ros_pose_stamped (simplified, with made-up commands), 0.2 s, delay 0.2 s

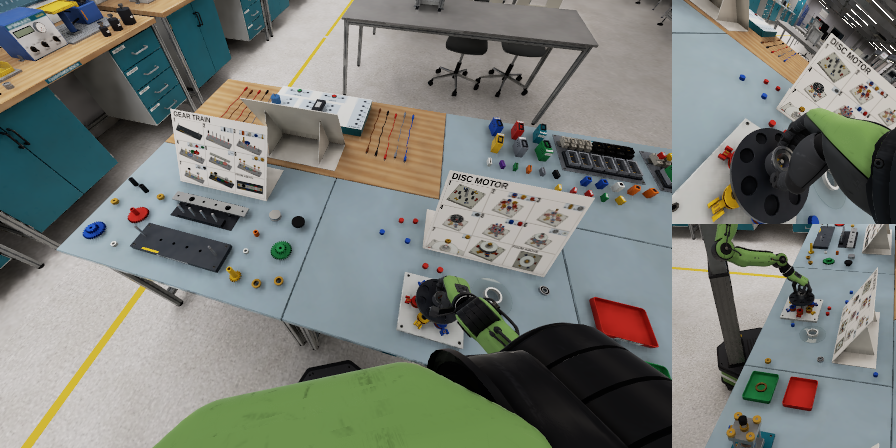R 299 -362 104, 0 0 -100, 91 -43 0, 34, tips 15 22 124, 24 71 125, 6 71 125, -10 42 56. Base. Head -10 56. Camera 120 -13 856, 55 -10 -83, -18 -98 0
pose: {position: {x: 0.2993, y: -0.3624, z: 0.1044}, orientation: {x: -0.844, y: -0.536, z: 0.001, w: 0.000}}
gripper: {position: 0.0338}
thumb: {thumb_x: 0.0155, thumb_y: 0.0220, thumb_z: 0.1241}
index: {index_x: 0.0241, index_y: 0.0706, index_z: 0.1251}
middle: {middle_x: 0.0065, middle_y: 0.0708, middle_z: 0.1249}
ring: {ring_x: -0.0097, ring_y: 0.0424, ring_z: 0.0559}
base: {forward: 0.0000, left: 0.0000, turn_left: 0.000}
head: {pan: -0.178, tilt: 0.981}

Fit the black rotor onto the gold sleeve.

pose: {position: {x: 0.2979, y: -0.3628, z: 0.0999}, orientation: {x: -0.842, y: -0.540, z: 0.000, w: 0.000}}
gripper: {position: 0.0190}
thumb: {thumb_x: 0.0180, thumb_y: 0.0497, thumb_z: 0.1152}
index: {index_x: 0.0220, index_y: 0.0557, index_z: 0.1211}
middle: {middle_x: 0.0060, middle_y: 0.0576, middle_z: 0.1206}
ring: {ring_x: -0.0097, ring_y: 0.0424, ring_z: 0.0558}
